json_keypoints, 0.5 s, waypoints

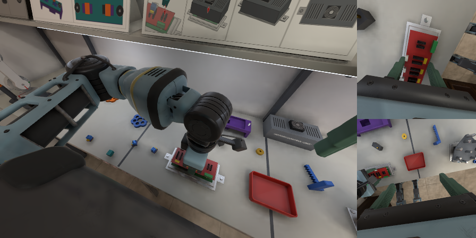R 383 -200 258, 0 0 -100, 0 -100 0, 110. L 374 40 52, 0 1 -100, -100 1 0, 55. Base. Head 23 49. Camera 218 31 421, 61 26 -75, 39 -92 0
{"right": {"points": [382.9, -200.2, 378.5, 383.0, -135.2, 258.5, 382.9, -265.2, 258.4]}, "left": {"points": [374.5, 38.7, 172.1, 336.5, 40.3, 52.2, 411.4, 39.8, 51.9]}, "base": [0.0, 0.0, 0.000], "head": [0.398, 0.848]}

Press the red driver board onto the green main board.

{"right": {"points": [383.0, -200.4, 378.4, 383.0, -135.4, 258.4, 382.9, -265.4, 258.4]}, "left": {"points": [374.0, 40.1, 161.7, 340.9, 41.6, 41.8, 405.8, 41.2, 41.5]}, "base": [0.0, -0.4, 0.000]}
